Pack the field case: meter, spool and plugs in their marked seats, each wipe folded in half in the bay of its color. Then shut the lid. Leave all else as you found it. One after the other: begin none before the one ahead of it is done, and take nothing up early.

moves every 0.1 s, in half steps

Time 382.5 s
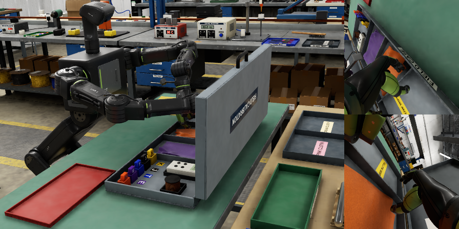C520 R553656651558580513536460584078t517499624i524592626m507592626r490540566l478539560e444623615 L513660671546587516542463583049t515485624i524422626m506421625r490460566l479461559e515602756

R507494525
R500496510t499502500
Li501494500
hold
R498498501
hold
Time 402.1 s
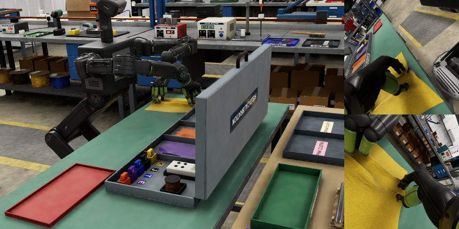C520 R518666744517598496539497592018t515533623i523566625m506567624r490541560l479541554e446599678 L478664763503600497545501589037t515478624i525425626m506428625r490460566l479460559e521615853

R495500494500496500500t501514495i499492498m500493497r499501498l500501498 L499492496498494501500
R494500492500494500500t502518493i499489497m500490497r499501498 L499494493498490501500t500503500i499499500m500497500e500494497
R494500492502494499500t502517493i499489497m499490497l500501498 L500496490497486500500e502494499
R495498491502494499500i499492498r500501498 L500498490496486501500t501502500i500498500e499498496
R495498491502496499500t500503500i499495499m500498500 L498500491497488502500m500499500
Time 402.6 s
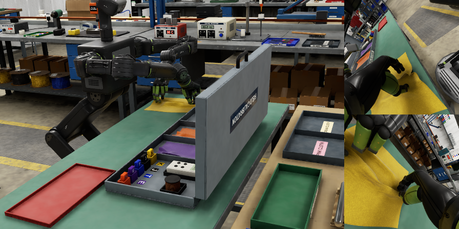C520 R517666742517598497535497594000t517550618i523558623m506556621r490542557l478542552e445601676 L479663761503600496538503593041t514481624i523425625m506425625r490460566l479460559e521614853

R495498494503496500500t499496503i500498500m500502502 L501498494498490501500
Rt500499501i500496499m500500501 L499496496
Rt500502500i500495499m500498500
R499492498503500498500
R497488500505500496500t500502500m500499500
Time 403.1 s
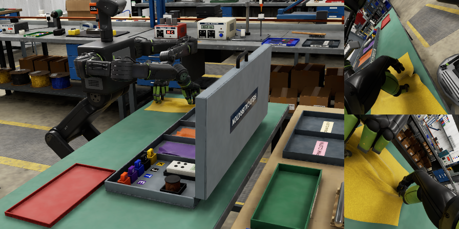C520 R517666741517598499532495595000t516548620i523557624m506556622r490543556l478542551e444603675 L479663760502600495532504594042t515482624i524424625m506424625r490460566l479460559e521614852

R498486504t500498501i500498500m500501501r500499502l500499501
R500488510503500500500t499488503i500505501m500506502r500499503l501499503
R504492515498500501500t499478504i501512501m501513503r500498508l501497506
R505496516496500501500t499484503i500508501m501507502r500499505l501498507
R504496515496500501500t500483502i500512501m500511501
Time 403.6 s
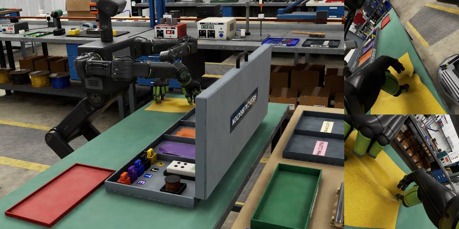C520 R518664744518598500532494595020t515530624i524565625m506566625r490540563l479539557e445601676 L479663760502600495533504594042t515482624i524424625m506424625r490460566l479460559e521614852

R502496512t500490500r500500502
R499498506t500493500i500506500r500500502l500500501
Rr500500502
Rr500500502
hold
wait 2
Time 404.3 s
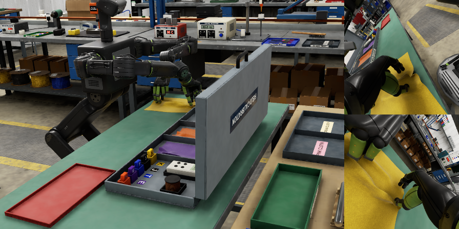C520 R518664745518598499532495595037t515521624i524573626m506573625r490540566l479539559e446601677 L479663760502600495533504594042t515482624i524424625m506424625r490460566l479460559e521614852

R497492500502502499500 L498504501
R498486497503502498500 L498510501
R497482492508504497500 L498512501
R493482485512506496500 L499510498
R486486470516506495500 L499508498
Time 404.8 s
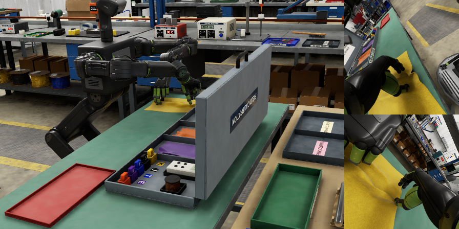C520 R517660743521598505535488593037t515521624i524573626m506573625r490540566l479539559e443601674 L479665760502600495533504594043t515482624i524424625m506424625r490460566l479460559e521616852

R480490459518504494500 L497506500
R478496453518504494500
R481500457517504492500
R487506467512502496500 L498506497t500492500i500503500m500504500r500500499
R491512482506502498500 L496506495t501483497i499507499m500508498r500500497l500500498
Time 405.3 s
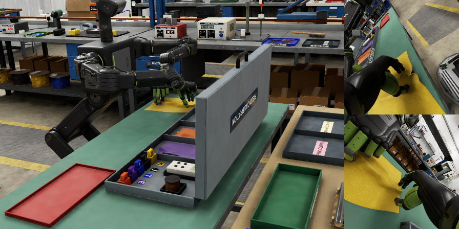C520 R513660734526595517537474589037t515521624i524573626m506573625r490540566l479539559e430610666 L479665760502600495533504594043t515483624i524425625m506425625r490460566l479460559e521616852

R497518492 L496506495497500500500t502472494i499512498m500512497
R499518498502500499500 L495506491496500501500t503467491i499513497m500512496r500500497l501500497
R497516500 L494502489494500502500t502476493i499512498m500510497r500500497
R497510500 L494500489t501487496i499510498m500509498l501499498
R496504498 L494498492494500502500t501492498i499508499m500507499r500500497l501499498
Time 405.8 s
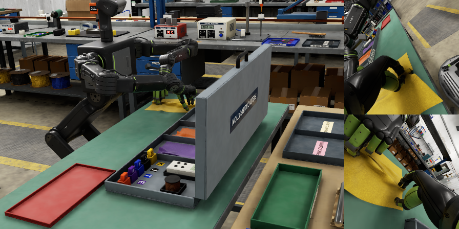C520 R513664733527594518537472589036t515522624i524573626m506573625r490540566l479539559e429613665 L478666757501600492533507594000t517454618i522440623m506440622r490460561l479460555e521617850

R496504495 L495498491492500503500t501491497i499508498m499508498l500500498
R493504491 L495500491t501489496i499510497m499509497r500499497l500500498
R489502483t501497501 L495500491497500500500t501488495i499511496m499510496l500500498
R488502479t501495501 L497500492t501487495m500510496r500499497l500499498
R487502477t501494501 Li499512496m500511496l500499498
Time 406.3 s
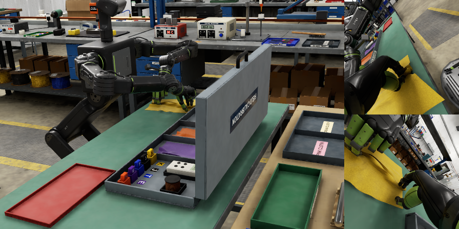C520 R511664729527594519537472589033t515525624i524573626m506573625r490540566l479539559e427614664 L477666755500599489532510594000t517454619i522440624m506441623r490459557l478459552e521619850

R487502477t501493501 L499498498t501486494r500499498
R487502477t500492501 L498494501i499513496l500499499
R490502477t500491501 L500488503t501485494m499511495r500498499
R491502482t500490501 L501482504t501484493
R493502488t500490501 L501476504i498513495m499512494
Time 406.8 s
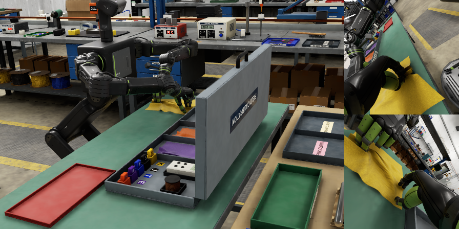C520 R509664724527594519537472589034t515524624i524573626m506573625r490540566l479539559e423615662 L477663755500599489532510594000t517455620i523441625m505442624r490457556l478458551e521618850

R495500494t500490501 L501474504t501483492i498514495
R496492498t500490501 L501476504m500512494
R497482500t500490501 L501482504
R498476501 L499488506m500513494
R502474506498500501500t500499500i500504500m500504500 L498494504t501483492i497513495
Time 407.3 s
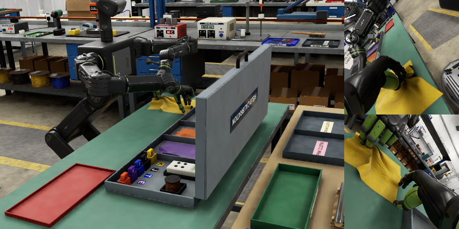C520 R509661724527595518537472589045t515513625i524573626m506573625r490540566l479539559e422613662 L478659756500599489533510594000t517454620i524442625m505446623r490457556l478458551e521615851

R506480518492500503500t500503499
R511486533487500506500t500500499i500507500m500507500
R516490549483502508500t500497500i500507500m500507500 Lt502482492i497514495
R522494559479502509500t500496500
R524496563476502509500t500492500i500508500m500509500 Lm501510495
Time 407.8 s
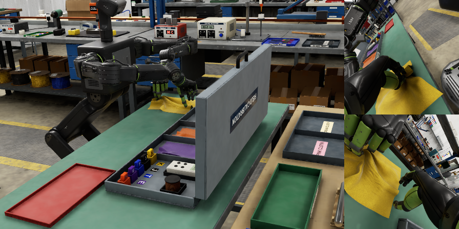C520 R513659734520598504539488591056t515512625i524582626m506582626r490540566l479539559e433603667 L478659756500599489532510594000t517454621i523442626m505446623r490457556l478458551e521614851

R523496558476502509500t500493500 Lt502481491i498515494m501511495
R513496536
R503498513496500501500
Li496516494m498512494
hold
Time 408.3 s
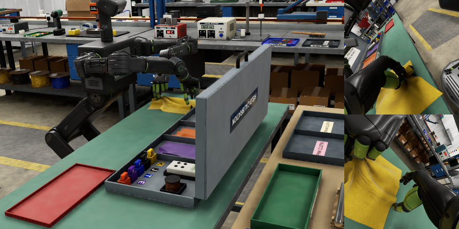C520 R516658740517598496540497592068t515505625i524588626m506588626r490540566l479539559e442596674 L478659756500599489533510594000t518454621i524442626m506446624r490457556l478458551e521614851

Lt501480490
Lt501480490m500511494
hold
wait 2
L505498503
L511498507
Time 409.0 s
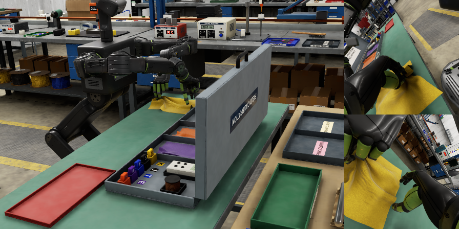C520 R516659740517598496540497592068t515505625i524588626m506588626r490540566l479539559e442596674 L479659757500599489532510594000t517454622i524442626m505448624r490457556l478458551e521614852

L519500511
L523504513
L523508510
L519510508r499500500
L509506505t500488494i498511495m501505496r499501502l500501501
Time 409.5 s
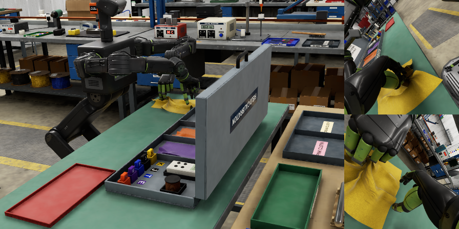C520 R516659740517598496540497592068t515505625i524588626m506588626r490540566l479539559e442596674 L484661759500599489532510594000t517454622i524442626m505448624r490457556l478458551e519615858

L501502502t498502500i499503498m501497500r500502506l501501503
L498498501t498524503i499487500m501480502r500501506l501503506
L497494500t497516503i499495500m501491502r500502508l501502507
L495482497t498524502i500484500m501482501r500501505
L488472492t499506501i500496500m500497500
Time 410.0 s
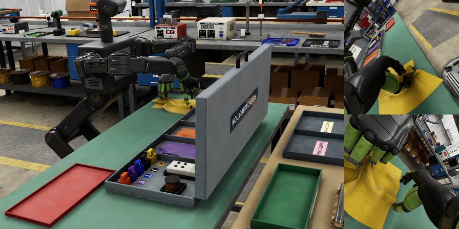C520 R516659740517598496540497592068t515505625i524588626m506588626r490540566l479539559e442596674 L484660759500599489532510594024t515473624i524434626m507433626r490460565l479461558e519615858

L478470482t500508500i500492500m500492500r500500501l500500501
L473474476e510480458
L481484482m500497500
hold
L497498500
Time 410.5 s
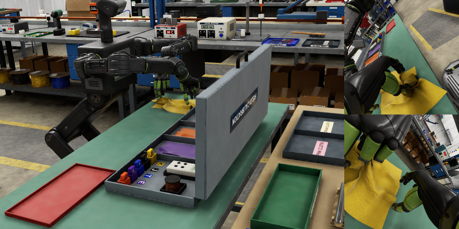C520 R516658740517598496540497592068t515505625i524588626m506588626r490540566l479539559e441597674 L480655755500599489532510594040t515480624i524426626m506426626r490460566l479461559e521611851

R497498502
R497498500t500504500i500496500m500495500 L497500500t500495500i500505500m500505500
R491498489500502500500 L491502495504504499500t500492499i500504499m500504499
R481500477t500509500i500491500m500490500 L483508485506510498500t500495500i500505500m500505500
R470500460502504499500t500511500i500489500m500488500 L476514476509514495500t500489500i500512500m500512500
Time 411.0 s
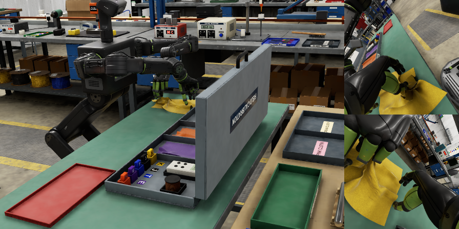C520 R514659738517598496541497591059t515509625i524583626m506583626r490540566l479539559e439597673 L479656754501600491536508593029t515474624i524430625m506430625r490460566l479461559e522611848

R465500449503506500500t500503500i500496500m500495500 L472518474511516494500t500498500i500504500m500505500
R463502447503506500500t500503500i500494500m500494500 L474518477509514495500t500497500i500506500m500506500
R467508455502504499500t500503500i500494500m500494500 L482518484506510498500t500497500i500506500m500506500
R479514471m500494500 L491518492504504499500t500497500i500505500m500505500
R489518483t500505500i500493500m500494500 L496518498t500496500i500506500m500505500
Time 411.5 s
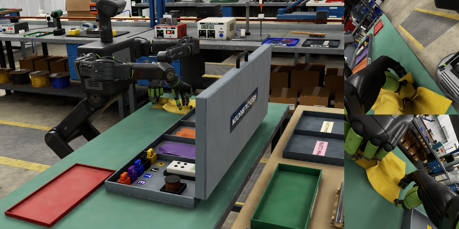C520 R506661726518598497545495589039t515517625i524571626m506571626r490540566l479539559e427599665 L474661749503600499545500589012t515468624i524441626m507441626r490460566l479461559e523612835

R495520494500500500500t500505500i500494500m500494500 L498518501t500496500
R498520497t500505500i500494500m500494500 L499518498t500496500m500502500
R496518498t500506500i500493500m500494500 L497514500t500496500
R498514497t500506500i500493500m500494500 L497510500t500497499i499504499m500504499
R498506501t500506500i500493500m500494500 Lt500498500i500500499m500500499
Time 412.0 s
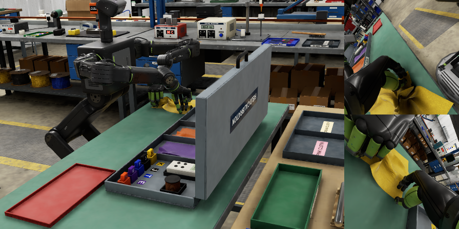C520 R505665724518598497545495589021t515525625i524560626m506561626r490540566l479539559e426602664 L473665748503600498545500589003t515464624i523446625m507446625r490460566l479461559e523615835

R498506501t500507499i500494499m500494499 L497504500t500498500i500499500m500499500
R499506496t500508499 L495504494
R498504488 L489504486t501497500
R497504480t500507499 L483504475t501495499
R493504472t500506500 L475504466t502492499
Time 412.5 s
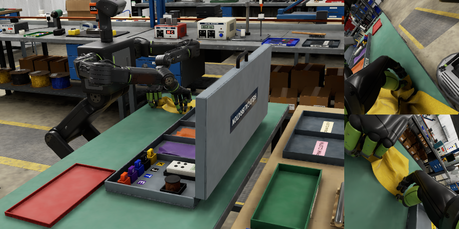C520 R505666721518598497545495589009t515533624i524557625m506556625r490540566l479539559e425603664 L471665745504600499545499589009t513468626i524444626m507444625r490460566l479461559e523615830

R490502465 L469506461t502490498e495500448
R489504460t500504500i499498499 L466504458t503491498
R489504457t500505499i499495499m500498500 L464504455t503492498
R488504459t501514495i498490497m500493497r500500498l500501498 L464502455
R488504459t500503499i499495498m500499499r500499500l500501500 L464502455t502493498
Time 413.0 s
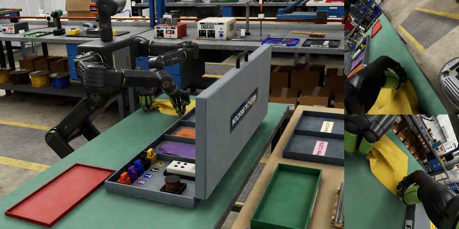C520 R502666712518598497545494589000t516543622i524557626m506552624r490540565l479539558e419604661 L462666733503600499545499589002t515461625i524444625m507444625r490460566l479461559e521615815

R488504459t500507498i498492498m500497499r500500498l500500499 L464504455
R488502459t501508497i498493497m500497498r500500497l500500498 L465502456
R489502460t501508497i498492497m500496498l501500497 L466502458
R490502465t499493503i501500500m500504502r500500502l500500502 L470502460
R491502469m500504502r500500502l500500502 L473500466
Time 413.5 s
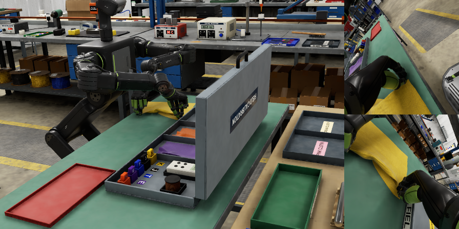C520 R500666702518598498545494589000t516543623i524557625m506554624r490540564l479539558e413606659 L454666722503600499545499589002t515462625i524445625m507444625r490460566l479461559e516616801

R491502476i501501501r500500502 L479500473e485496468
R492504481i499497500r500500501l500500501 L485500481
R496500488t500499500i498494499 L493492491t501499499
R497492492i498491498r500500501 L495486497
R499480498i499492497 L501476502t500502500
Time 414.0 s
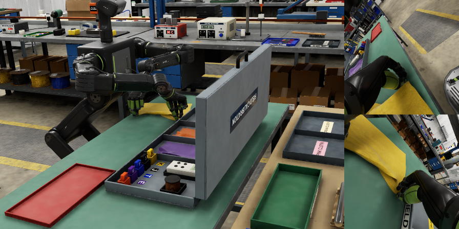C520 R499665698518598497545494589003t515538624i524557626m506556625r490540566l479539559e411607659 L451665718503600499545500589000t516458623i524444625m507444625r490460566l479461559e513614796

R501470507t500495500i500502499m500505500 L503468508t499510501i500494500m500494500
R505468522i500506500 L512470521
R510474538t500495500i500508501m500505500e518478506 L520478535t499508501i500494500m500495500
R518482558t500487500i500515500m500513500 L535486551t500514501i500488500m500488500
R523490571t500495500i500506500m500505500 L544490565t500506500i500495500m500495500
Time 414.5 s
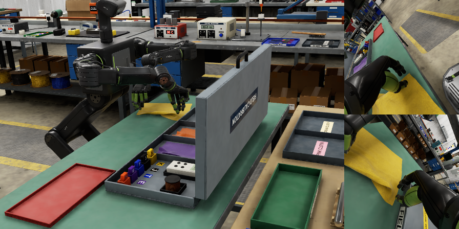C520 R502659707518598497545495589024t515528625i524566625m506567625r490540566l479539559e414603660 L457659726503600498545500589025t515473625i524433625m507433625r490460566l479461559e517612803

R525492580t500486500i500514500m500514500 L549492571t500515500i500485500m500485500
R524492578t500496500i500504500m500503500 L546492568t500504500i500497500m500497500e522494582
R520492563t500485500i500514500m500514500 L536494555t500514500i500486500m500486500e516492569
R513494546t500484500i500515500m500515500 L527496540t500515500i500486500m500486500
R507494525 L512498521
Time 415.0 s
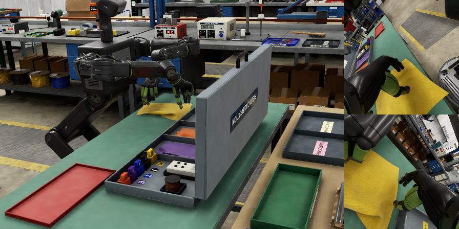C520 R507658723518598497545495589060t515510625i524584626m506584625r490540566l479539560e426598665 L467657741503600498545500589060t515490625i524415626m507415626r490460566l479461559e522611823

hold
R498498501
hold
R499498506t500505500i500496500m500495500 L501498504t500494500i500504500m500505500
R501500530500496500500t500504500 L502500516t500494500
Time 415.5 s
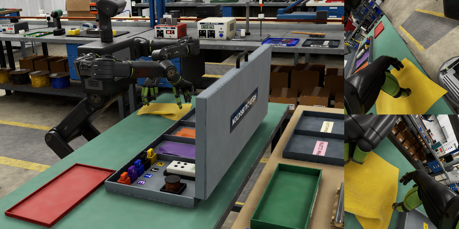C520 R507658723518598497545495589066t515506625i524587625m506587625r490540566l479539560e427598665 L467657741503600499545500589066t515494624i524413626m507413625r490460566l479461559e522611824

R502502557500492500500t500511500i500490500m500490500 L505500529t500490500i500509500m500510500
R503504572500490500500t500511500i500488500m500488500 L509504547t500489500i500511500m500512500
R503506572500490500500t500510500i500488500m500488500 L513506561t500489500i500512500m500512500
R503506572500488500500t500510500i500488500m500488500 L511508563t500490500i500512500m500513500
R502506567500490500500t500503500i500494500m500495500 L508508555t500497500i500506500m500506500
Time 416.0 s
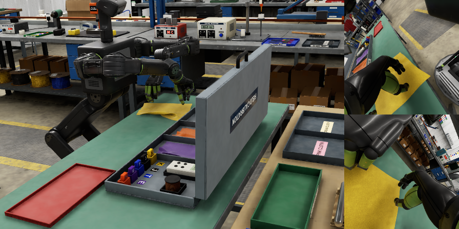C520 R509659742518598499535495593032t515522625i524569626m506569625r490540566l479539560e437597671 L470659754503600498545500589032t515478625i524430626m507432626r490460566l479461559e523613837

R502508554500492500500t500503500i500494500m500495500 L505514539t500497500i500507500m500506500
R500512538500494500500t500505500i500494500m500495500 L501518524t500496500i500506500m500506500
R500516523i500494500m500495500 L502522512i500506500
R500520510t500506500i500494500m500495500 L502522506t500495500i500507500m500506500
R501522504t500506500i500494500m500495500 L500518503t500495500i500507500m500506500
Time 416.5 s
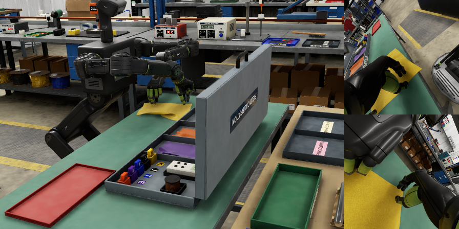C520 R509663750517598499532495595020t515527625i524562626m506563625r490540566l479539560e443598676 L471664759503600499545500589020t515473625i524438626m507439626r490460566l479461559e522616845

R500520503t500506500i500494500m500495500 L498512501t500495500i500506500m500505500
R498510501t500506500m500495500 L498506501t500495500
R500504500t500507500 L500504503t500494500
R505504503t500504499i500498499m500499499 L503504508t500494499i500502499
R509504508t501513496i499493498m500495498r500500499l500500499 L510504513t500496499i499505499m500503499
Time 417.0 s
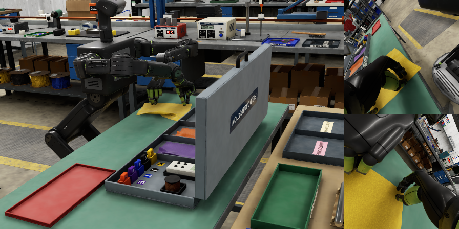C520 R510665750518598499533495594009t516532625i524555625m506556625r490540566l479539559e444599676 L472665759503600498545501589007t515464624i524441626m507444626r490460566l479461559e522617846

R516506513t501522492i498489496m499491496r500500497l501500497 L519504521t501490496i498510497m499507497r500500498l500500498
R521504517t501519494i498491497 L526504526t501486495i497514496m499509496r500500497l501500497
R524500517t501508497i499496499m500497499r500500497 L529504530t499500501i499503498m500498500r500500501l500500501
R524500517t500495502i501507502m501505502r500500502l500500502 L531502529m500495502r500500502l500500502e490490546
R525500519i501509502r500500502l500500502 L532502531i501497500l500500502
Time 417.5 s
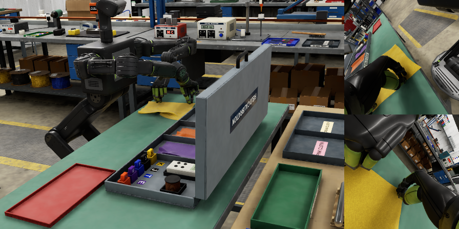C520 R516666754517598499532495594000t515540623i523550624m506553624r490540564l479539558e449600680 L478665766503600498545501589003t515461624i524441626m506445625r490460566l479461559e520616855

R526500517i501510502 L532502531m500498501
R529500518i501508502m500502501r500500502l500500501 L535504531
R531502519t499499501 L536504533i499505498
R529502520i500499500r500500501 L537504534i498507498
R528504519t498502500i500497499 L535504534i498508498
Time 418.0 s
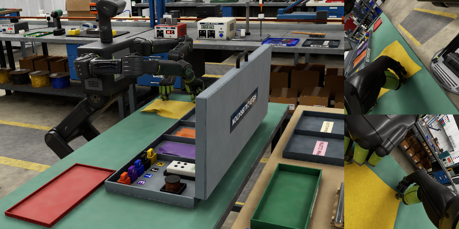C520 R523665759517598499533495594009t517533626i524559626m506556625r490540566l479539559e455602686 L487665774503600498545501589004t515462624i525441626m506445625r490460566l479461560e516616867

R528506519i500496499 L535502531i498508498
R528506519t497506498 L534502529
R528506519t497508498 L532502528i498506498
R525506516t497508498 L528502526
R518504513t498508498 L522502521i499502500
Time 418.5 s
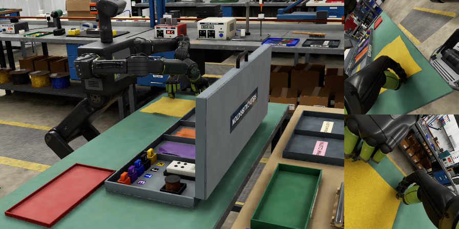C520 R529666763517598499533495594005t515536625i524556625m506556625r490540566l479539559e460604692 L495666781503600498545500589001t515462624i522449624m506443626r490460566l479461560e511616876

R513502510 L517500515i501497501
R507496505t499506498 L510496510i501496501
R503488500 L504488505i501496501m500503499
R499476498t501500500 L499476498e501484502
R496468495t501491501i500506500m500506500 L493468495t500506500i500493501m500494500
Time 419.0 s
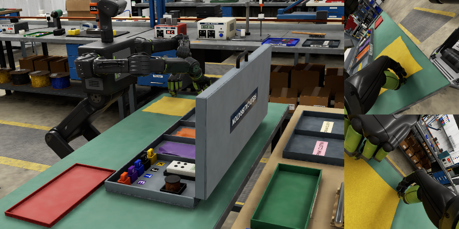C520 R531663764517598499532495595000t514542623i524555625m506556625r490540566l479539559e461603694 L497663783503600498545500589002t515462624i523445625m506445625r490460566l479461560e510614878

R486470483500502497500 L484470482
R477478467500506500500t501492501 L472478468
R466484448500508500500t501486500i500513500m500512500 L459484451t500513500i500488500m500487500
R461490434500510500500t501494500i500505500m500505500 L449490439497500500500t500505500i500495500m500495500
R456492428500512500500t500485500i500515500m500514500 L444492432t500515500i500485500m500486500
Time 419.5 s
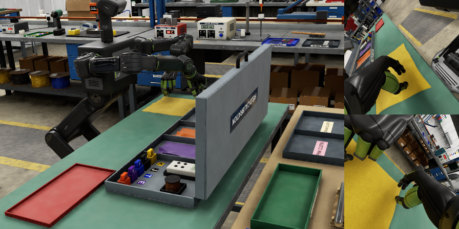C520 R524659752518598498539495592027t515526624i524568625m506568625r490540566l479539559e453598684 L488658771503600498545501589027t515474624i523432626m506432625r490460566l479461560e516612867

R455492431498512501500t500495500i500504500m500504500 L445492437498500501500t500504500i500496500m500497500e531490420
R464492445498510501500t500485500i500514500m500514500 L455494449498500501500t500514500i500486500m500486500e522490431
R473494460498508501500t500485500i500515500m500515500 L466496463t500515500i500486500m500485500e514494450
R485496481 L481498482
R493498495
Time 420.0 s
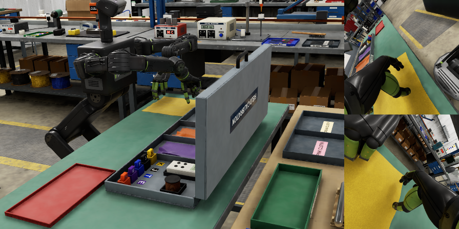C520 R517658741518598496545496589064t515508625i524587625m506587625r490540566l479539559e442595675 L479658761503600497545501589063t514492625i523414626m506413625r490460566l479461560e521610852

R498498501
Rt500499500
R498500501t500498500m500501500 L499500498t500501500i500498500m500499500
R496510495t500499500 L498510494500500503500
R494520489t500498500i500502500m500502500 L498520488t501502500i500498500m500498500
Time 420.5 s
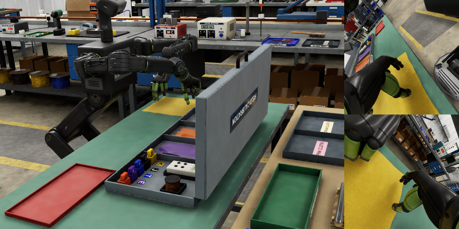C520 R517659740517598496545496589070t515504624i524589625m506589625r490540566l479539559e442595675 L479659760501600497545502589069t514495624i523411626m506411625r490460566l479461560e521611851

R494528487 L499528486499500506500
R494532487498500501500 L498532484
R494526492 L498526491500500503500t500501500
R496516498 L498516497
R498508501 L498508501
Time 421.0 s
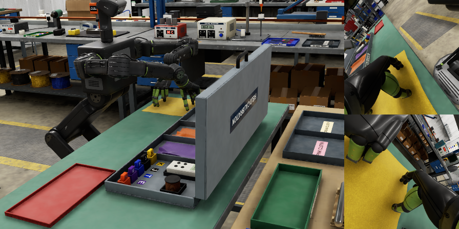C520 R516666738517598495545497589072t515503624i524590625m506590625r490540566l479539559e441599674 L479665757498600497545504589072t515497624i523410626m506410625r490460566l479461560e521616849

R498506501 L497506502
L498506501
hold
hold
Rt501505500i500496500m500496500 Lt501495500i500502499m500504500
Rt501511500i499494500m500495499r500500499l500500499
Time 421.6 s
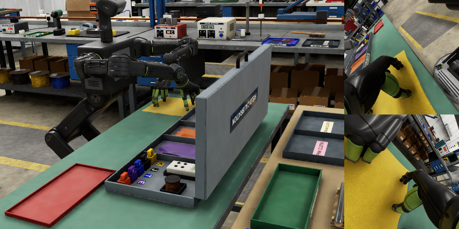C520 R516666738517598495545497589072t514503624i524590625m506590625r490540566l479539559e442599674 L479666757499600497545503589072t514497624i523411626m506410625r490460566l479461560e522616848

Rt502523499i499489500m500489499r500500497l500500497 Li500503500
Rt502530497i499486499m500487498 Lt501492501m500502500
Rt502531496i499487499m500488498r500500497 Lt501485500i500505500m500505499r500500497l500500498
Rt502523496i500488499m500489499r500500497l501501498 Lt502476499i500509500m500510499
Rt501508499m500492500r500500497l501501498 Lt501499500i500504500m500503500r500500501l500500501
